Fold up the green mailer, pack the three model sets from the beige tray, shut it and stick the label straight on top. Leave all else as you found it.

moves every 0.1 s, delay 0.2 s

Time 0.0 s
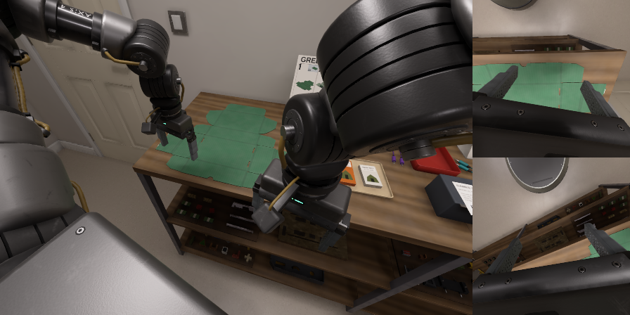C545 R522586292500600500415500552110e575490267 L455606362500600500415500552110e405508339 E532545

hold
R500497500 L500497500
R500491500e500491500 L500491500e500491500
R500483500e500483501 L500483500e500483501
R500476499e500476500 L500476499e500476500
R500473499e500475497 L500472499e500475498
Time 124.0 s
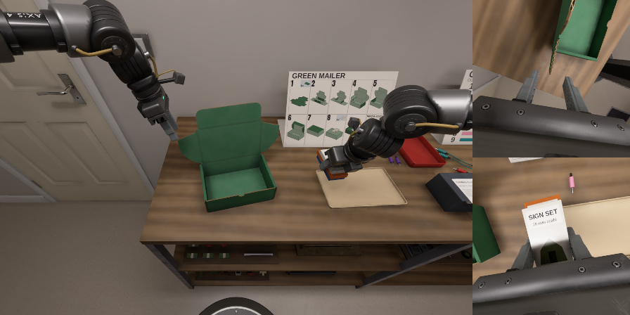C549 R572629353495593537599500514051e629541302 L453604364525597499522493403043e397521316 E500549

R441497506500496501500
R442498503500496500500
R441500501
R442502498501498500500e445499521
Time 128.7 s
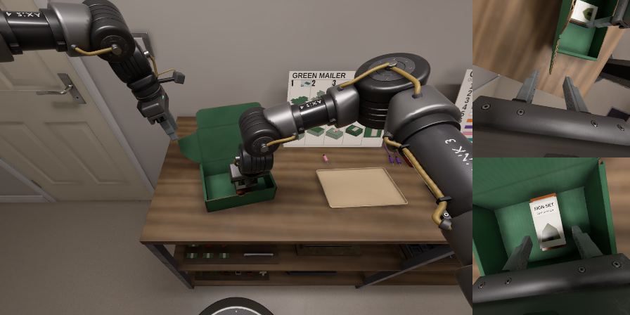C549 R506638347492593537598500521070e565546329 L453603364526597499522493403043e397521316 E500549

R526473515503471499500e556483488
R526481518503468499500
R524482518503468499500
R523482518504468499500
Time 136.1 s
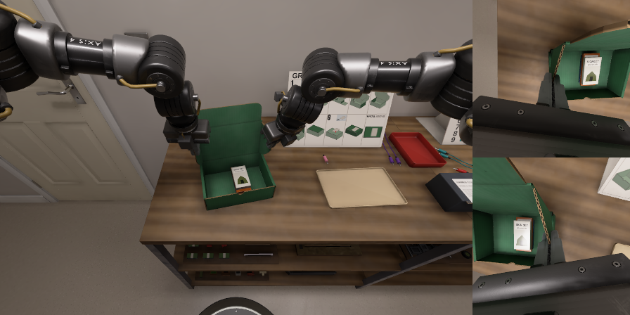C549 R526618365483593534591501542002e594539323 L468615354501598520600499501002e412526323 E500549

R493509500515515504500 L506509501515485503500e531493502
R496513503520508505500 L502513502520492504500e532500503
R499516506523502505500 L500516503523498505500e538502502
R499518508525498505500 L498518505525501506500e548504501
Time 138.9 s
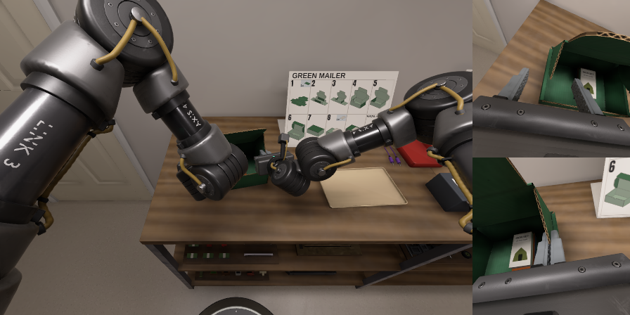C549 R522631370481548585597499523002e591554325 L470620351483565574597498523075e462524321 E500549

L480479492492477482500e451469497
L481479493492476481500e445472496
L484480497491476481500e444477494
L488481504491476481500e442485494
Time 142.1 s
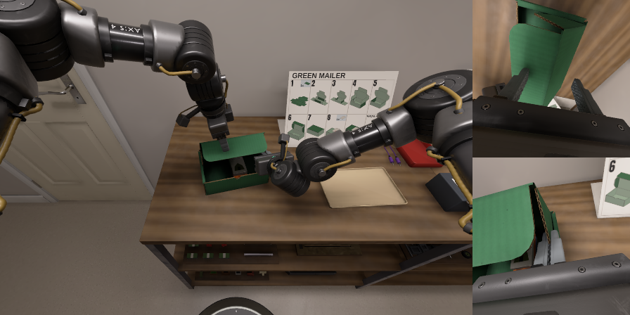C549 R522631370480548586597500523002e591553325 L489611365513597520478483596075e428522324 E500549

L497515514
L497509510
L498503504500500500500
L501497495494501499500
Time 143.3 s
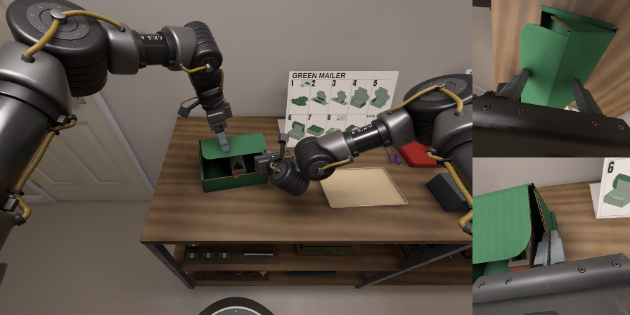C549 R522631370482548586598498522002e592555325 L489614364521596481484523596075e437530327 E500549

hold
hold
hold
hold
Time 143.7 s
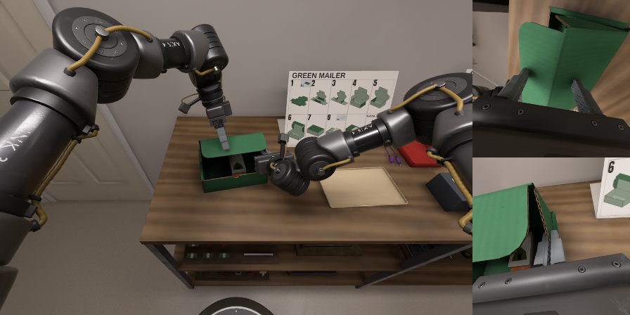C549 R522631370481548586597498522002e591554325 L490614363523592468488535593075e446533327 E500549

hold
R500500499499499501532
hold
hold
hold
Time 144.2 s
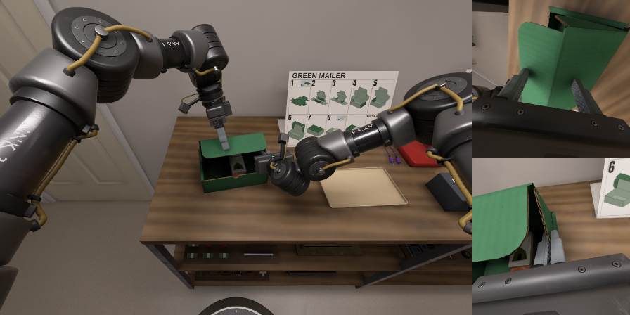C549 R522631370481548585597498523002e591554325 L490614364523592469488535593075e447533327 E500549

R500499500500500500500
hold
R500499499
R504494489497500500500
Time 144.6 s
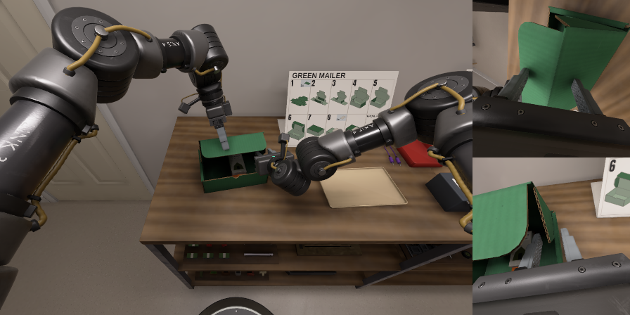C549 R522631370481549585597499523034e592554325 L490614364523592469488535593075e446533327 E500549

R509489479495500499500e520515492
R514487479488500501500e521507492
R518490487478501503500
R519496496471503506500
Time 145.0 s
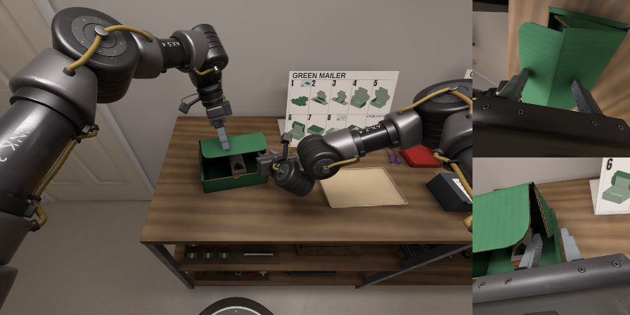C549 R524629365481552583597499523034e596557323 L490614363523592469488535593075e447533327 E500549

R515501502469503509500
R511503505468503511500
R509503505469504512500
R507502505470507512500
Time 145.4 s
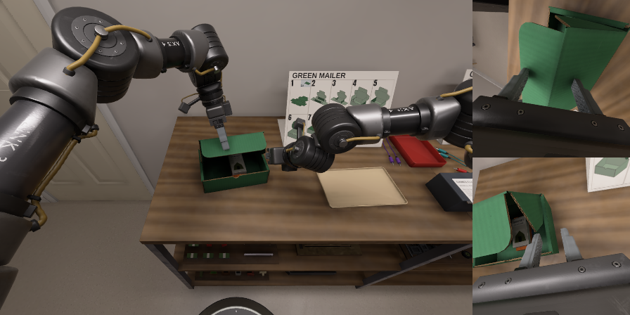C549 R531626362477576560597515518034e606552319 L490614364523592469488535593075e447533327 E500549

R505502506471510512500
R502502507473514511500e490496505 Le500500500
R499503507475519509500e486496508
R495503507479523506500
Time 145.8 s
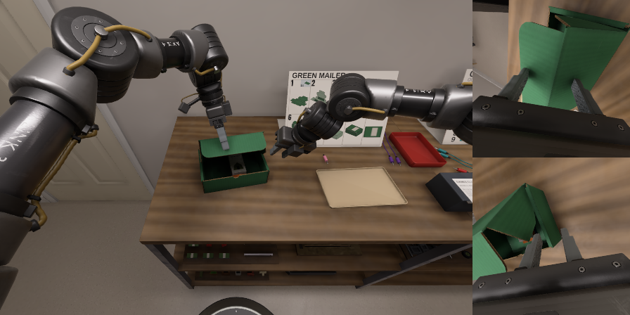C549 R533627365466590527593535498034e609551318 L490614364523592469488535593075e446533327 E500549

R493505507481526504500
R492505507482527503500
R492505508483528503500
R492505508484528502500
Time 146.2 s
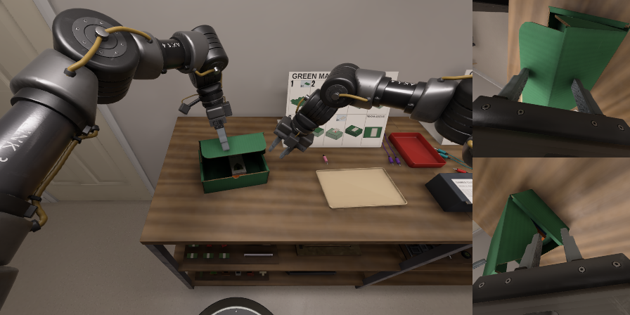C549 R532629368462592509582538457034e603552321 L490614364523592469488535593075e446533327 E500549

R491505508484528502500
R492504508484528502500
R492505507484528502500
R491508506486525502500
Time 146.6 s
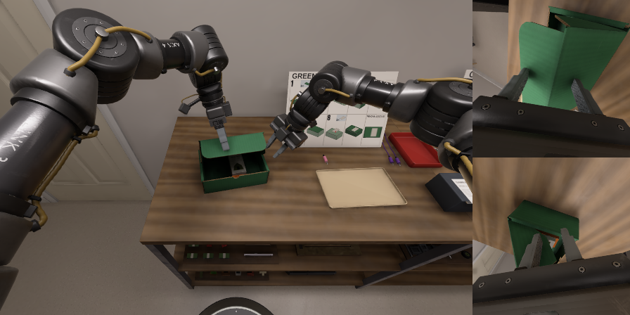C549 R528631371461592502556526421034e595555324 L490614364523592469488535593075e446533327 E500549

R491513505488522501500
R492515503491515501500
R495512501
R498509500
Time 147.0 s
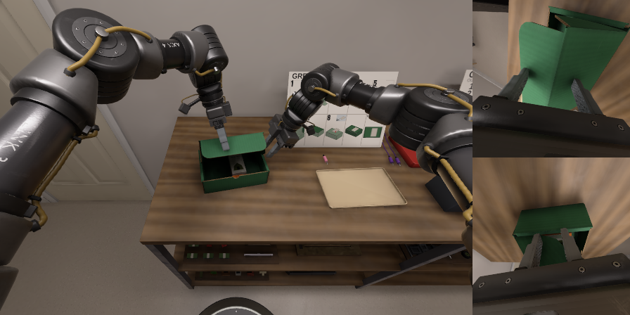C549 R525635374458591498522508403034e588560326 L490614364523592469488535593075e446533327 E500549

R499508500
R499506500
hold
R500506500
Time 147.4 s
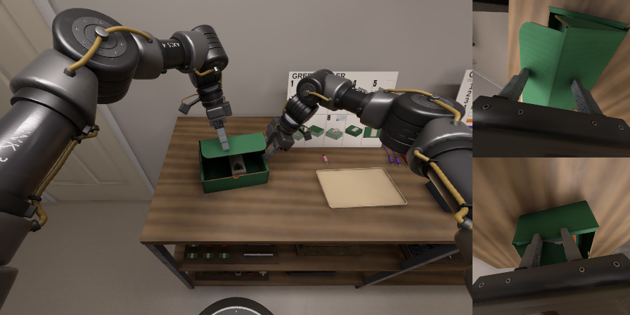C549 R523638374457590497517504401034e586563326 L490614364523592469488535593075e446533327 E500549

hold
hold
L499506499507499502500
L498510498514498503500
L498513495518498504500
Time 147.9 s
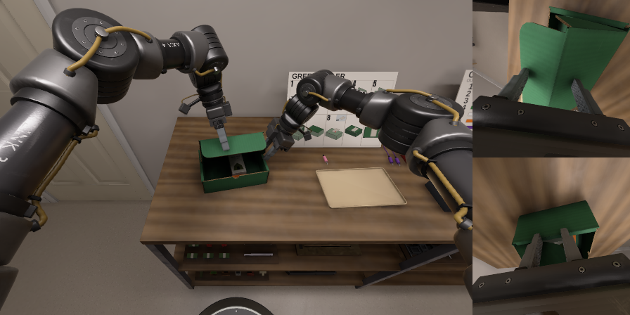C549 R523638375457590496517504401034e586563326 L490614364523592469488535593075e446533327 E500549

L499515493518497504500
L500519495517497503500
L500522499516497502500e485505500
L499523504512498502497
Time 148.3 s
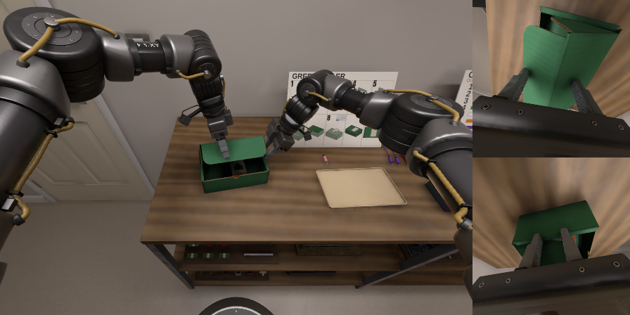C549 R524638375457590496517504401034e586563327 L490619362518598491483512598075e432533328 E500549

L499522506509498502509
L499520505509498502500
L499518502510498502500
L499512501507499501500
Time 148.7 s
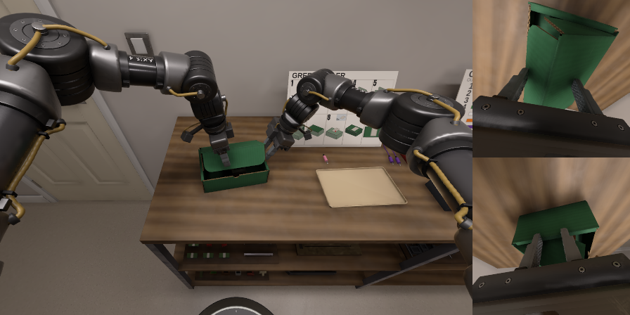C549 R523638375457590497516504401034e586563327 L489626362515598511480493598074e428535328 E500549

hold
hold
hold
hold
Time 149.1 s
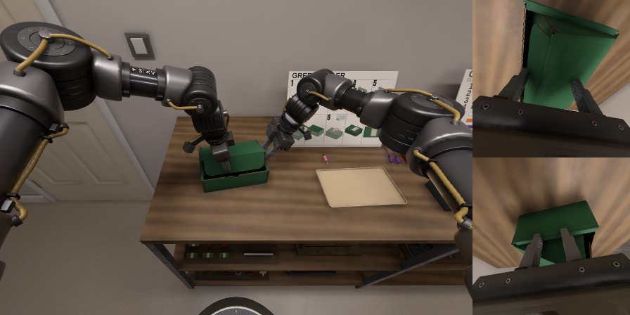C549 R523638375457590497516504401034e586563327 L489630362514597521478482596075e428537329 E500549

hold
L500509501494501499500
L500515499488503498500
L501517495484504498500
L502514492483503497500
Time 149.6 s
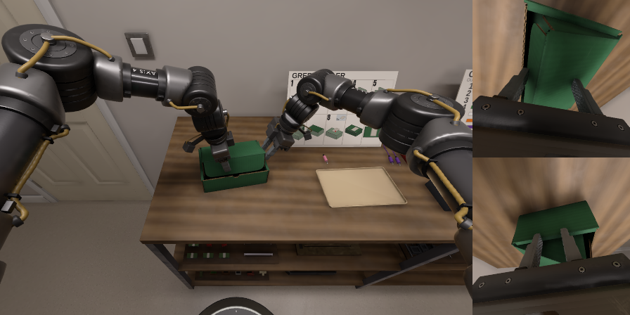C549 R523638375457590497516504401034e586563327 L489632362515598516479487597075e428538329 E500549

L503514491485503497500
L504512492489502498500
L503508495493501499500
L502504498
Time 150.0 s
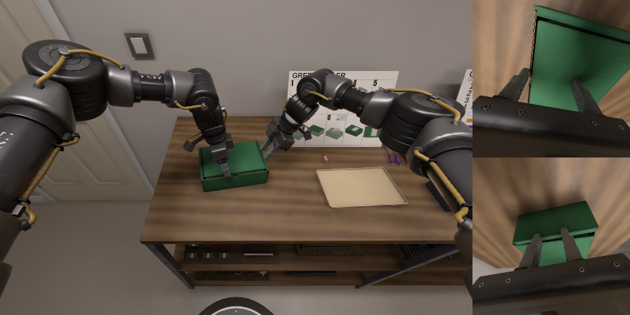C549 R523638374457590496517504401034e586563326 L490637358518598496483507598075e430543329 E500549

L502504498
hold
hold
R507490501501500499504 L501489498498501499460
R515475502 L500475499499501498460
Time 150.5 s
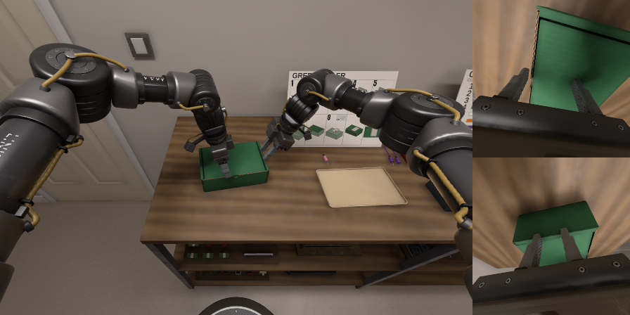C549 R524638375457590496517504401034e586563327 L490637358518598494483509598075e431544330 E500549

R527468504503500499500 L494468506504498495460e477478496
R538472502505501499497 L486472511511496492460
R549479503506502500500e544485486 L478481517516494490460
R554485504507502500500 L475490522519493488470
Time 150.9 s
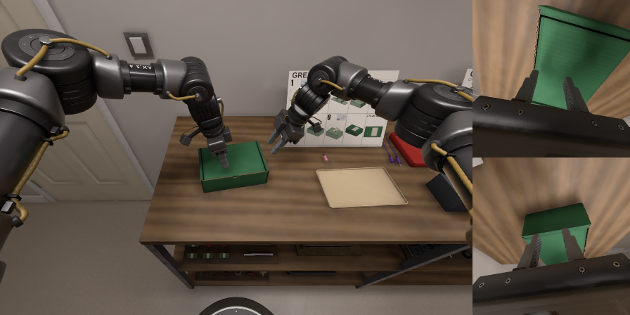C549 R531629375458591499516506402038e591558325 L488628359522597498482506598037e426539328 E500549

R557488506507501499500 L475495523520493487500
R558489507507502499500 L475496523521493486500
R557489505507502499500 L475495522521493486500
R557489504508502499500 L475494520520493488500
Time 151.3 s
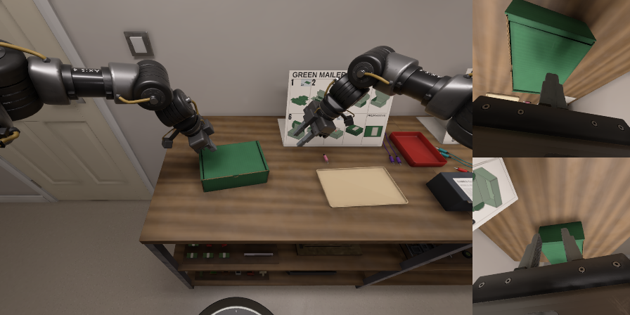C549 R554622377459591509514516402035e609552318 L479623368537589527472483594000e404539324 E500549

R556488505508502499500 L484496512513495492500
R558488505508502499500 L494499505
R558489503507502499500
R559492500507502499500
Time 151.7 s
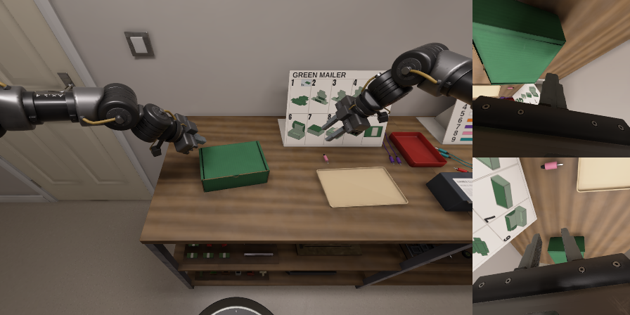C549 R578617380460590520511527404035e624550308 L471622375546574549461468586000e386548317 E500549

R557493494508502499500e529497470
R555494488508502499500e530499466 L499500499
R555496482508502499500e531500461
R554498479508503499500
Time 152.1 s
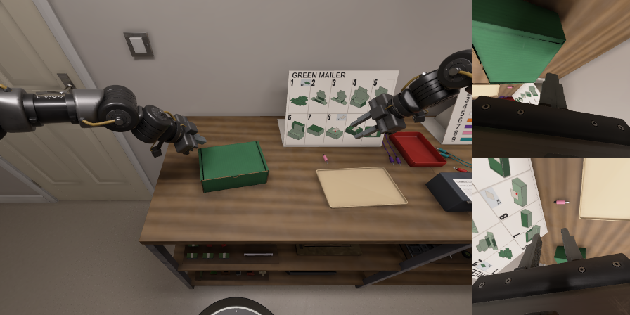C549 R601614378462587531509537407035e634550297 L471623375546574549461468586000e385549316 E500549

R554498478509503499500
R555498478509502499500
R553498477508502500500
R553498477508502500500
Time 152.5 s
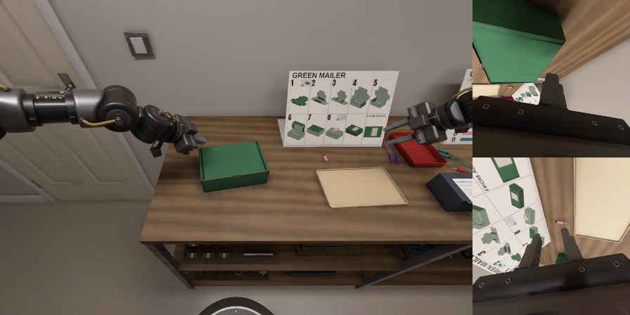C549 R624613370465583543506548412035e647550280 L471622375546574549461468586000e385549316 E500549

R551498476508502499500
R551498475509503499500
R547497469509503499500
R543496464509502499500
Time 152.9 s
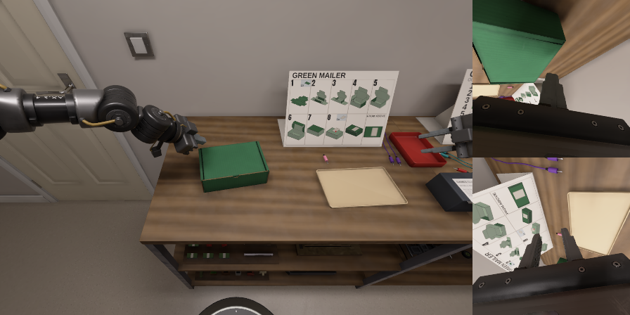C549 R646612360467578553504557418035e654552264 L471622375546574549461468586000e385549316 E500549

R538495459509502499500
R535494456509502499500
R533493454508503499500
R532493454508503499500
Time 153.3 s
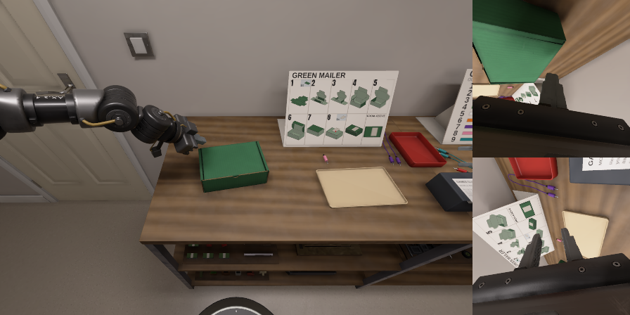C549 R663610345470571564502568426035e658553246 L471622375546574549461468586000e385549316 E500549

R532494453509502499500e498501453
R532494453509502500500e494503458
R533496454509502500500e495503463
R531502456508502499500e494504469
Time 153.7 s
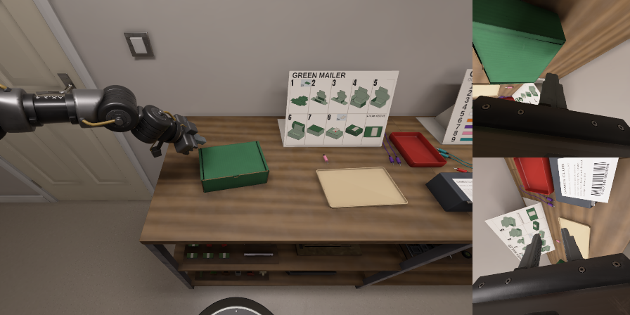C549 R677607325473563573501576435035e658552225 L471622375546574549461468586000e385549316 E500549

R523522467506502499500
R513536482
R505531492501500500500
hold
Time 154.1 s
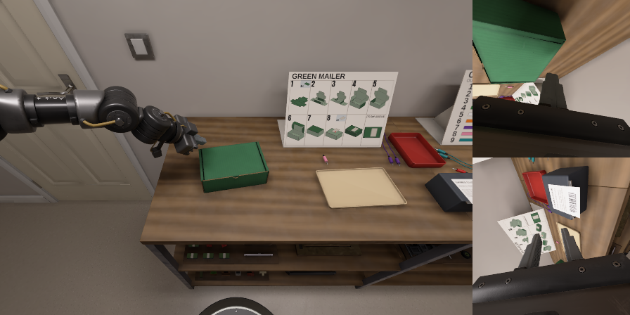C549 R688613310476555580500582443035e656555212 L471623375546574549461467586000e385549317 E500549

R500501500
hold
hold
hold
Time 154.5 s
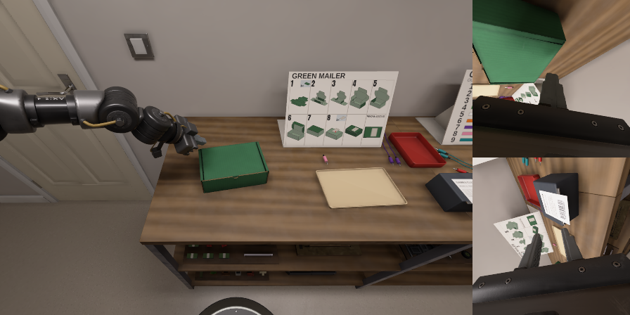C549 R689618308476554580500583444035e656558212 L471623375546574549461468586000e385549316 E500549

R498511506
R497521511
R496526515
R497526514
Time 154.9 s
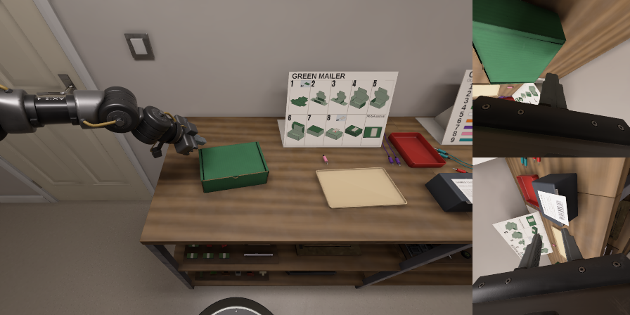C549 R689621310476555580500583444035e656558213 L471623375546574549461468586000e385549316 E500549

R497527514
R497525513
R499517512e503499521
R502508510e504488527
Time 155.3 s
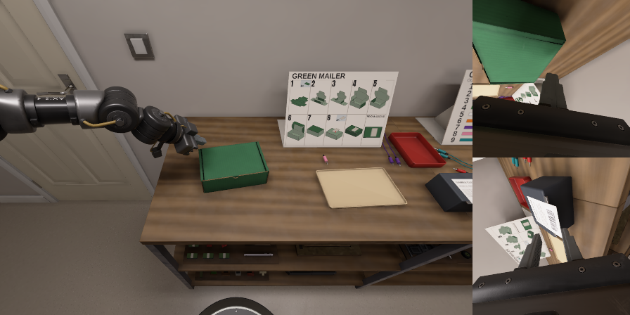C549 R687632316475555580500583444035e657562221 L471623375546574549461468586000e385549316 E500549

R499506509e504486534
R497504511e501494533
R496504513
R498501510501500500500
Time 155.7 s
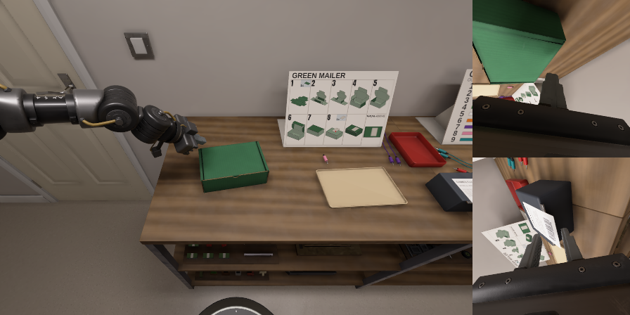C549 R687636320475555580500582443035e658559232 L471622375546574549461468586000e385549316 E500549

hold
hold
hold
hold
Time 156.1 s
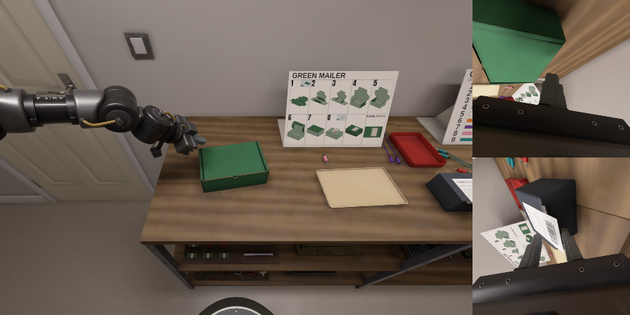C549 R687637323475555580500583444035e658559239 L471623375546574549461468586000e385549316 E500549

hold
hold
R500499499
hold
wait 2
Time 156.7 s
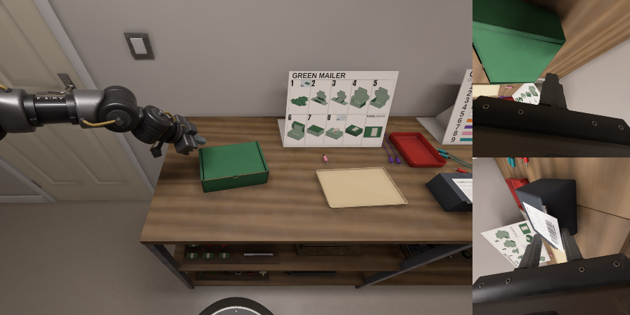C549 R687637323475554580500583444035e658559239 L471623375546574549461468586000e385549316 E500549

hold
R500499501500500500465
R500498501
R499497501
R499497501
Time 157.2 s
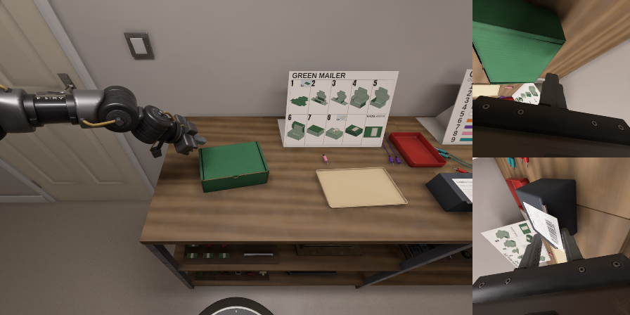C549 R687637323475554580500583444035e658559239 L471623375546574549461468586000e385549316 E500549

R500498502
R500501500
hold
hold
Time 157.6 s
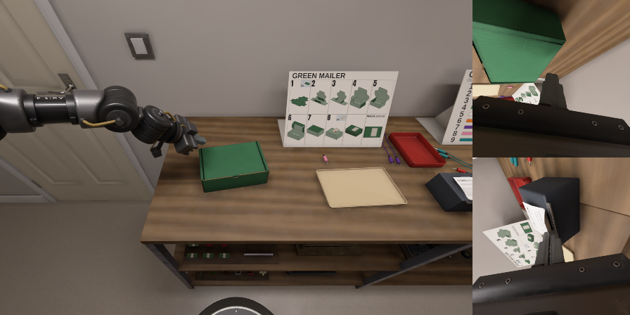C549 R687635324476554581500583444000e659559237 L471622375546574549461468586000e385549316 E500549

hold
R500500500
R501494500
R501486499
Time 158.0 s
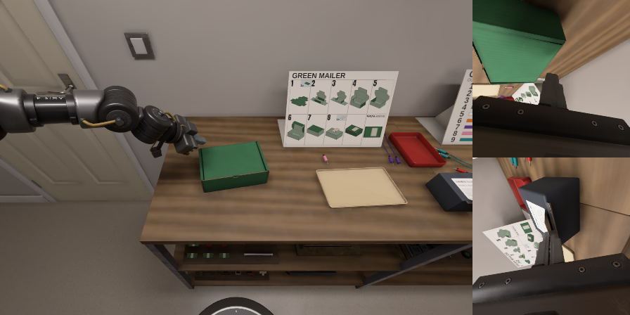C549 R687635324475554581500583444000e658558236 L471622375546574549461468586000e385549316 E500549

R500476495
R499469491
R500461488
R501455487
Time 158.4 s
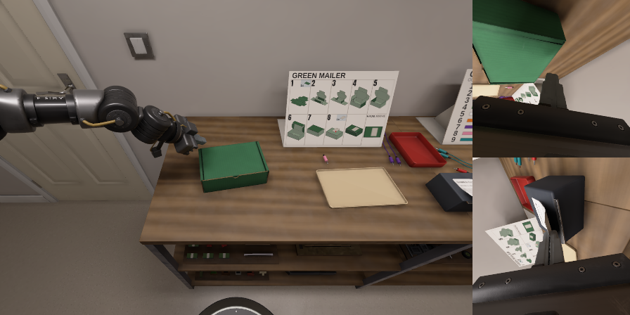C549 R687630323476554580500583444000e658557229 L471623375546574549461468586000e385549316 E500549

R500452487
R499454488e496473482 Le501500500
R500469492
hold
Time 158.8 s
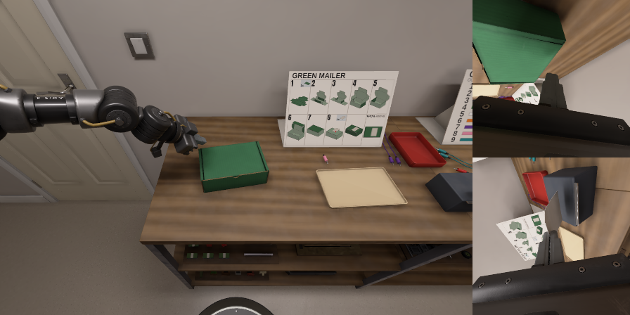C549 R687612318476554580500583444000e657551218 L471622375546574549461468586000e385549316 E500549

hold
hold
hold
R499499500
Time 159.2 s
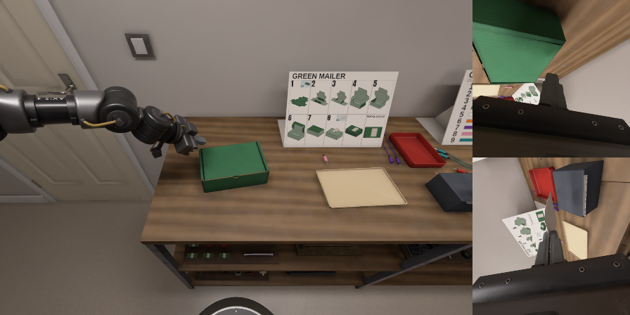C549 R687605316476555580500583444000e657546215 L471623375546574549461468586000e385549316 E500549

R497497501
R487490511500499500500
R475484522
R465487531500499500500
